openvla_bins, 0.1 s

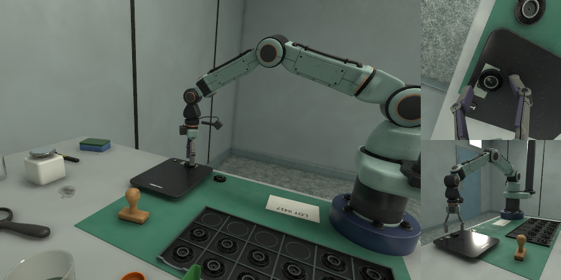R -65 59 782, -6 95 30, 25 30 -92, 54. Camera 338, 6 -95 -30

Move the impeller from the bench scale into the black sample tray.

128 129 128 128 128 128 150
